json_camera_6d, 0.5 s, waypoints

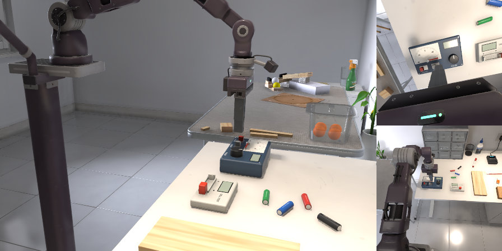R 138 5 970, -1 95 30, -34 28 -90, 0. Camera 396, 0 -95 -30
{"arm": {"position": [0.138, 0.005, 0.970], "rotation": [0.942, 0.105, -0.318, -0.335, 0.277, -0.900], "gripper": 0.000}}

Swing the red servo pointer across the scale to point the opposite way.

{"arm": {"position": [0.144, 0.012, 0.973], "rotation": [0.939, 0.104, -0.327, -0.343, 0.278, -0.897], "gripper": 0.000}}
